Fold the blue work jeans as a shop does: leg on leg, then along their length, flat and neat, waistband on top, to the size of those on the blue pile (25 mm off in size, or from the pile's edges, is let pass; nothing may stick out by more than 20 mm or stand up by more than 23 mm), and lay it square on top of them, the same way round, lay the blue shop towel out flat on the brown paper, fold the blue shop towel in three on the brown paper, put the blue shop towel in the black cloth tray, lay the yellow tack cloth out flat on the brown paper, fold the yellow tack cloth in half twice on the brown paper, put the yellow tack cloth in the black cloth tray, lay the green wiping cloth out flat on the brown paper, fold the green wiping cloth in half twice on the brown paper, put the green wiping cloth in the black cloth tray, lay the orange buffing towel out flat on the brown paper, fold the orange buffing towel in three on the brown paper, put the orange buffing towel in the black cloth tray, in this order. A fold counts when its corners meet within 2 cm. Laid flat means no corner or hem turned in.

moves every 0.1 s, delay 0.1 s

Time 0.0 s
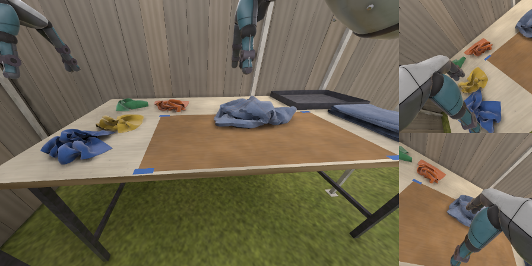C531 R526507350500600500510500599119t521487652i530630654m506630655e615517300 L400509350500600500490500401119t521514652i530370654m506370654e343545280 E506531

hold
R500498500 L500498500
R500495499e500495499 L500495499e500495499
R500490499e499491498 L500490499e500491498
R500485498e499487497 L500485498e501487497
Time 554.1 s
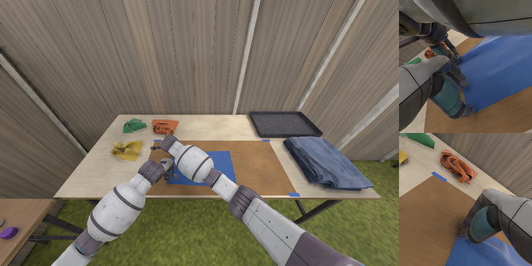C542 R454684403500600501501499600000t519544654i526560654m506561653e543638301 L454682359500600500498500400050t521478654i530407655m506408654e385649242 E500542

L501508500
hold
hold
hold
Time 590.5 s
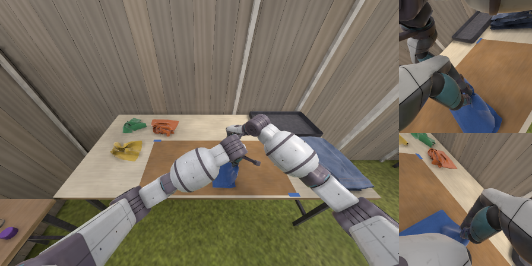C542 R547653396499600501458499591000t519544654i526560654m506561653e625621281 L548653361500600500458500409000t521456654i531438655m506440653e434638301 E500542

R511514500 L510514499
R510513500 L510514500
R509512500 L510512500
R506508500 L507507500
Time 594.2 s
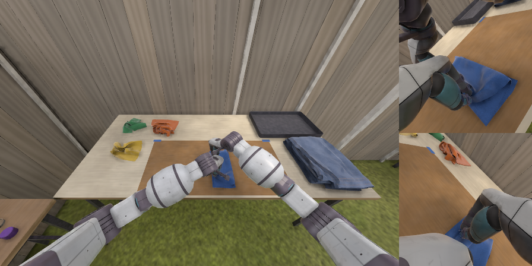C542 R522678396499600501458499591000t519544654i526560654m506561653e606635283 L523678361500600501457501409000t521456654i531438655m506440653e409643286 E500542

R500503501497503498500 L500503499502498499500e498502496
R499505502496504498500 L499505498503497498500
R499505502496504498500 L498505498504496498500
R499505501495504498500 L499505498505496498500
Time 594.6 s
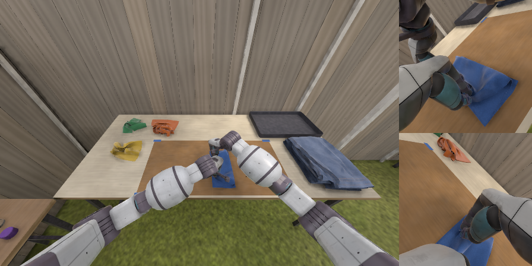C542 R522679396501600497462503592000t519544654i526560654m506561653e604635285 L523679361502600503460504408000t521456654i531438655m506440653e408644284 E500542

R499504501495504498500 L500505498505496499500
R500505502496504498500 L500505498504496499500
R500506502496504498500 L500505498504496498500
R499504501496503499500 L499504499503497499500
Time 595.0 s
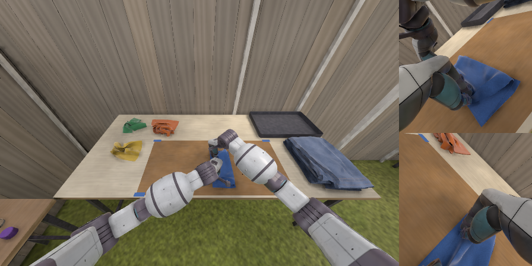C542 R522681396503599490467510594000t519544654i526560654m506561653e600635288 L522681360503599510466511407000t521456654i531438655m506440653e409647279 E500542

R499501501498501499500 L499502500502498500500
hold
L500500500500500500500
hold
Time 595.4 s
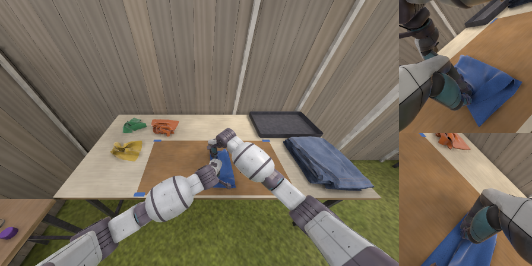C542 R522682396504599487470514594000t519544654i526560654m506561653e599635289 L522682360504599513469514406000t521456654i531438655m506440653e409648276 E500542

L500500500
hold
Rt505526491i503486494m500498498 L500500499t503475491i498514494m501503498
R501500502t504508496i503502500m499511501 L500500498t502493496i499497499m500489501
R502500503t502486500i503525502m499528503 L500500497t501513499i499475502m500471503
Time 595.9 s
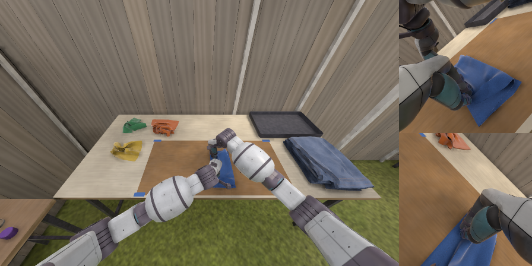C542 R522682396505599487470514594000t519544654i529560654m506561653e598635289 L522682360504599513469514406000t521456654i531438655m506440653e409648276 E500542

R501499504t502477500i500531501m500531502 L500500497t501521500i499473501m500469502
R501499504t502475500i500530499m500522500 L500500497t500525501i499473499m500476500
R501499504t501487500i500515499 L500500496t500514500i500487498m500490499
R501500503t500497500 L500500496t500504500
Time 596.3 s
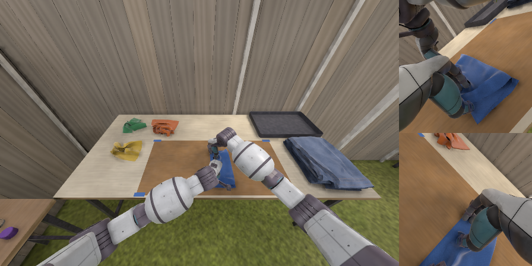C542 R523682398505599487470514594048t521524653i530591655m506592655e598635290 L522682358504599513469514406046t521475653i529410655m506408655e409649275 E500542

R501500503i499500500 L500500497
R501500503i500499500 L500500497m500501500
R501499504 L500500496
R501499504 L500500496e498499500
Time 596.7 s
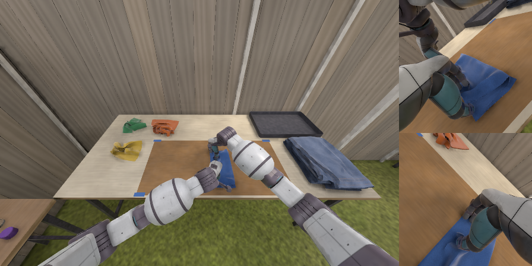C542 R523682400505599487470514594050t521523654i530593655m506593654e598634291 L522682357504599513469514406049t522477653i530407654m506407655e408649274 E500542

R501500503 L500500497
R501500503 L500500497
R501499503 L500500497
R500499503 L500500498
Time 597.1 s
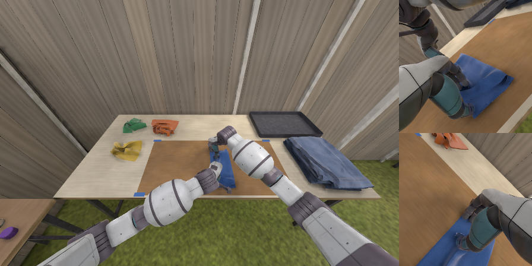C542 R524682401505599487470514594050t521523654i530593655m506593654e597634292 L522682355504599513469514406049t522477653i530407654m506407654e408649274 E500542

L500500499
hold
hold
R500493500 L500494500
R501487500e505494503 L500487500
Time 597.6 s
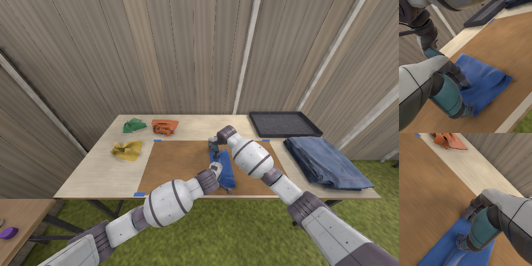C542 R523682402505599487470514594050t521523654i530593655m506593654e597634292 L522682355504599513469514406049t522477653i530407654m506407654e408649274 E500542

R502484499 L500484501500501500500
R504487497500498500500 L498486501499503500500
R511490492501492501500 L493489501499507501500
R518490489502487502500 L489490503499512502500
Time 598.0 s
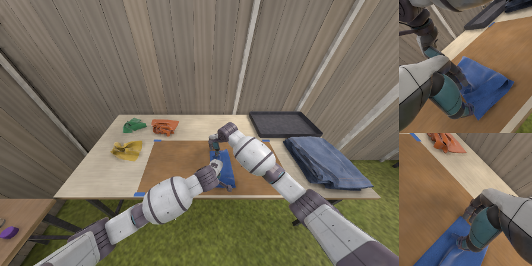C542 R524676401505599487469514594050t521523654i530593655m506593654e599632293 L522676355504599513467513406049t522477653i530407654m506408654e407648276 E500542

R522491487501485502500 L487491504498515502500
R522492486501485502500 L486491504497515501500e472477517
R522491486502485502500 L486491504497515501500
R522492486501485502500 L486491503497515501500
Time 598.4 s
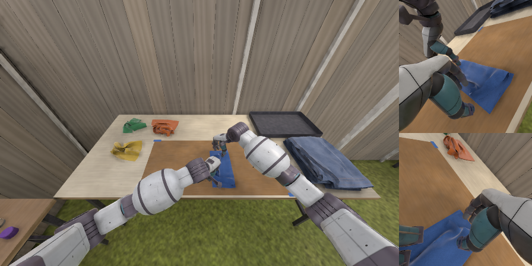C542 R533672396505600491449510586050t521523654i530593655m506593654e611628288 L516672356504599510449510415049t522477653i530407654m506408654e396640282 E500542

R523491487501485503500 L486491503497515501500
R523492486501485503500 L485491504497515501500
R522492486501485502500 L486491504497515502500
R522492487501485502500 L487491504497515502500
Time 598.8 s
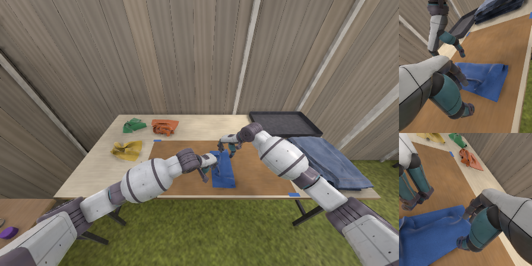C542 R542668390504600495431506572050t521523654i530593655m506593654e623623282 L510668358503600506431506428049t522477653i530407654m506408654e387630288 E500542

R523491487501485502500 L486492504497515501500
R523492487501485502500 L486492504497516501500
R523492487501485502500 L486491504497515501500
R521493487501486502500 L488492504498514501500
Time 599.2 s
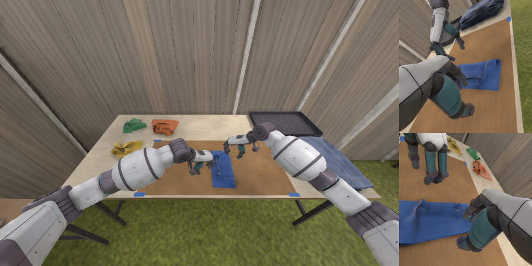C542 R552664384502600499416502555050t521523654i530593655m506593654e632617277 L504664359501600502416502446049t522477653i530407654m506408654e380620294 E500542

R513495492501491502500 L492495502498509501500
hold
R501500500
L500500501
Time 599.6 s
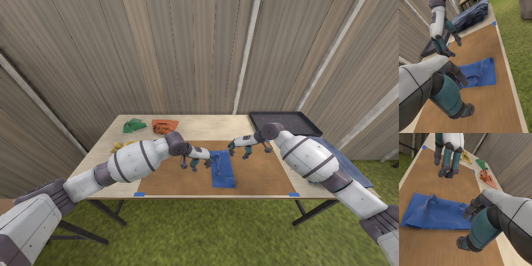C542 R558662381500600501410499543050t521523654i530593655m506593654e636615274 L501662360500600500409500458049t522477653i530407654m506408654e377615296 E500542

hold
hold
R500501500
R501501500
hold
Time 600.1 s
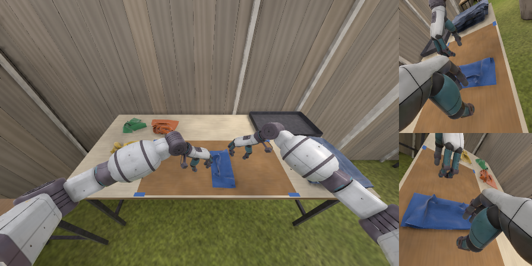C542 R558662381500600501410499543050t521523654i530593655m506593654e636615274 L501662360500600500409500458049t522477653i530407654m506408654e377615297 E500542

hold
hold
R490503508500498501500 L507502498501501499500
R480505517500497502500 L514505496501502497500
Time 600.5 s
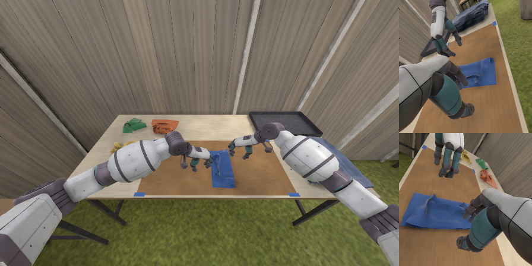C542 R558662381500600501410499543050t521523654i530593655m506593654e636615274 L501662360500600500409500458049t522477653i530407654m506408654e377615297 E500542

R475506521501496503500 L517507495501502497500e507506501
R475505522501496503500 L516506496501502497500
R476505521501496502500 L516505495501502497500
R476505520502496502500 L517505494501502497500
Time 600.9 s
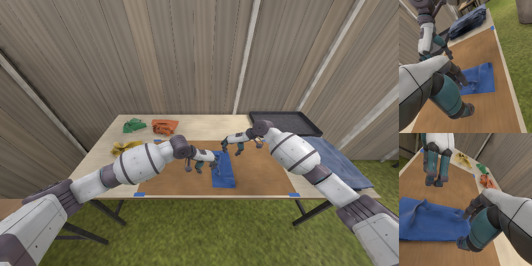C542 R547665390495600501407495537050t521523654i530593655m506593654e627618283 L509664358504600501408504461049t522477653i530407654m506408654e380617297 E500542

R476504520502497503500 L517505495502502497500
R476504521502497503500 L516505496502501497500
R476505521502496503500 L516506496501501497500
R476506520501496503500 L517506495501502497500
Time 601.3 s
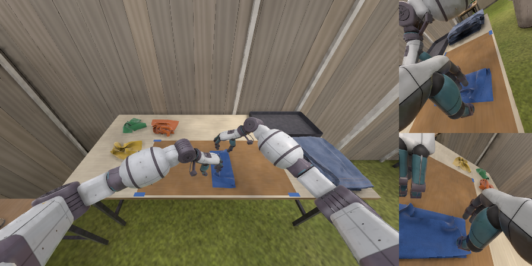C542 R536667399491600503406490532050t521523654i530593655m506593654e616621292 L516667356508600503407509463049t522477653i530407654m506408654e384621297 E500542

R477506520501497503500 L517506495501502497500
R478505519502497502500 L516505496501502497500
R486502512 L510502497
L503500499
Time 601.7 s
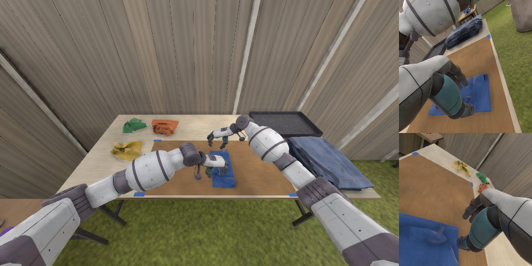C542 R526669408487599504405486526050t521523654i530593655m506593654e605622300 L524669354512599504407513466049t522477653i530407654m506408654e389625296 E500542

hold
hold
R500503501500494498500 L501503501
R500505504500488495500 L503507503
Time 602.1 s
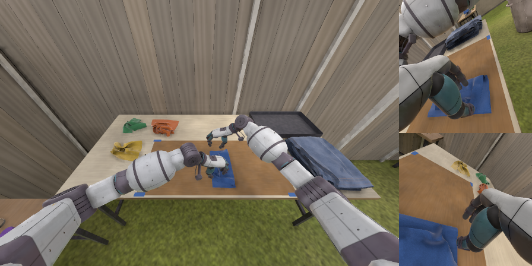C542 R526669408487599504404487525050t521523654i530593655m506593654e604622301 L524669354513599504407513466049t522477653i530407654m506408654e389625297 E500542

R499506505500486494500 L503508503
R500507504500486494500 L503508503
R500506503500486493500 L504507502
R500505503500486493500 L505507502
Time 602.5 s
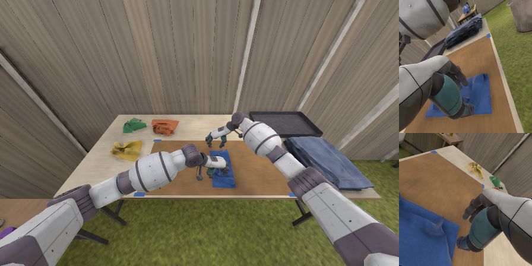C542 R527672410495600503400495504050t521523654i530593655m506593654e599618308 L525673355513599504407513466049t522477653i530407654m506408654e391626296 E500542

R500505504500486493500 L504507502
R499507504500486493500 L503507502
R500506504500486494500 L503507503
R499506503500486494500 L503507503
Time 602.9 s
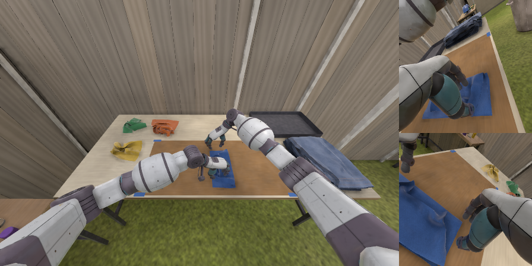C542 R527675411504600503402505483050t521523654i530593655m506593654e592613316 L527675356513599504407513466049t522477653i530407654m506408654e393627297 E500542

R500506504501487493500 L503507503
R499506503501487493500 L504507503
R500507502500492496500 L502507502
R499508501 L501506501
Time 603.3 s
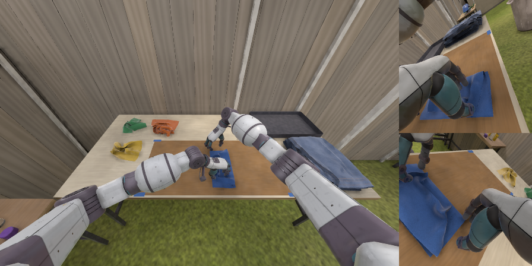C542 R527678413512599506408513464050t521523654i530593655m506593654e584609322 L528679357513599504407513466049t522477653i530407654m506408654e395628297 E500542

R500509500 L500506500
R500508499 L500506500
R500508499 L500506501
R500508500 L500505501
